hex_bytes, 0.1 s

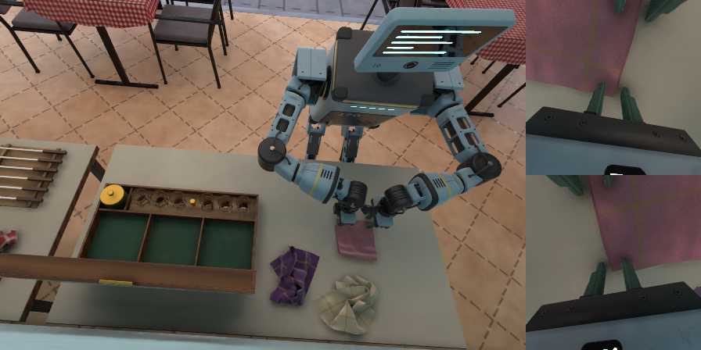R 368 1008 394, 6 100 -3, -6 -2 -100, 29. L 484 1006 386, -7 100 -2, 6 2 100, 28. Base. Camera 1022, 5 86 50, 100 -6 0

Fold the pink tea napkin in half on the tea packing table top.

7F9801812800800800BCF7FE7FA819800800800BEE800800800
